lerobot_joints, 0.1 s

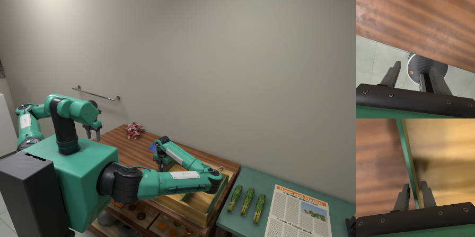R joints 69 45 -75 114 -103 96 -105, 517 -192 67, 0 0 -100, -16 -99 0, 24. L joints 102 59 -84 129 -76 98 -109, 430 242 242, 0 0 -100, 0 -100 0, 60. Torso joints 606. Base. Camera -439 -625 912, 86 31 -41, 36 -93 5
{"right_j1.pos": 68.9, "right_j2.pos": 45.4, "right_j3.pos": -74.8, "right_j4.pos": 114.1, "right_j5.pos": -103.5, "right_j6.pos": 95.7, "right_j7.pos": -104.9, "right_grip.pos": 22, "left_j1.pos": 101.9, "left_j2.pos": 58.8, "left_j3.pos": -84.5, "left_j4.pos": 128.7, "left_j5.pos": -75.6, "left_j6.pos": 98.1, "left_j7.pos": -109.0, "left_grip.pos": 55, "t1.pos": 606.1, "forward.pos": 0.0, "left.pos": 0.0, "turn_left.pos": 0.0}

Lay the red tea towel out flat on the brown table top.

{"right_j1.pos": 70.6, "right_j2.pos": 45.4, "right_j3.pos": -73.7, "right_j4.pos": 114.6, "right_j5.pos": -101.4, "right_j6.pos": 97.5, "right_j7.pos": -104.3, "right_grip.pos": 22, "left_j1.pos": 101.9, "left_j2.pos": 58.8, "left_j3.pos": -84.5, "left_j4.pos": 128.7, "left_j5.pos": -75.6, "left_j6.pos": 98.1, "left_j7.pos": -109.0, "left_grip.pos": 55, "t1.pos": 606.2, "forward.pos": 0.0, "left.pos": 0.0, "turn_left.pos": 0.0}
